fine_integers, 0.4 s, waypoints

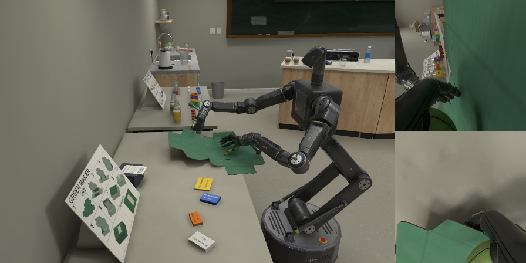R 728 -122 886, 33 94 -10, 28 -20 -94, 60, tips 15 9 124, 21 84 126, 4 85 125, -13 85 121, -28 86 109. L 532 10 815, 82 -7 -57, 4 100 -5, 96, tips 16 12 123, 21 -101 125, 4 -106 125, -13 -107 121, -28 -104 102. Base. Camera 753 1663 1610, -3 -93 -38, -100 4 -1
72777,-12236,88575,-16987,-13,-5107,6034,1516,920,12417,2099,8422,12568,397,8487,12492,-1257,8520,12117,-2794,8642,10920,53171,957,81515,187,21740,-810,9600,1607,1205,12304,2130,-10086,12531,396,-10632,12503,-1265,-10671,12145,-2791,-10441,10218,0,0,0

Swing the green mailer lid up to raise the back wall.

72947,-12150,88435,-16990,78,-5054,5974,1517,857,12420,2097,8413,12568,397,8481,12488,-1254,8422,12108,-2811,8575,10917,51277,1669,82649,-128,21868,-493,8414,2497,201,12612,2407,-8977,12808,404,-10616,12490,-1254,-10589,12229,-2780,-10444,10228,11,0,0
